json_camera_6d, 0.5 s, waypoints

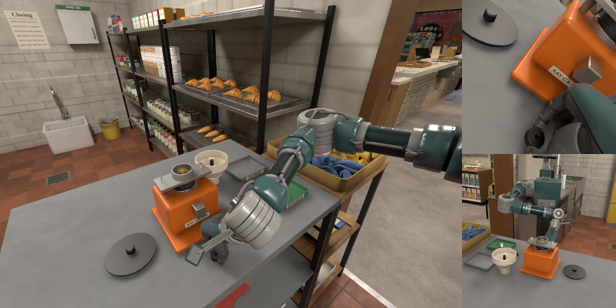R -36 242 502, 1 88 48, -60 -38 70, 10, tips 15 29 124, 16 64 125, 6 45 63, -10 43 56, -22 42 51. Base. Camera 467, -1 -88 -48
{"arm": {"position": [-0.036, 0.242, 0.502], "rotation": [-0.797, 0.300, -0.525, -0.604, -0.378, 0.701], "gripper": 0.010, "thumb": [0.015, 0.029, 0.124], "index": [0.016, 0.064, 0.125], "middle": [0.006, 0.045, 0.063], "ring": [-0.010, 0.043, 0.056], "little": [-0.022, 0.042, 0.051]}, "base": [0.000, 0.000, 0.000]}

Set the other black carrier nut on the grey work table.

{"arm": {"position": [-0.036, 0.243, 0.502], "rotation": [-0.797, 0.300, -0.525, -0.604, -0.379, 0.701], "gripper": 0.023, "thumb": [0.015, 0.019, 0.124], "index": [0.015, 0.074, 0.125], "middle": [0.006, 0.044, 0.066], "ring": [-0.010, 0.041, 0.059], "little": [-0.022, 0.041, 0.052]}, "base": [0.000, 0.000, 0.000]}
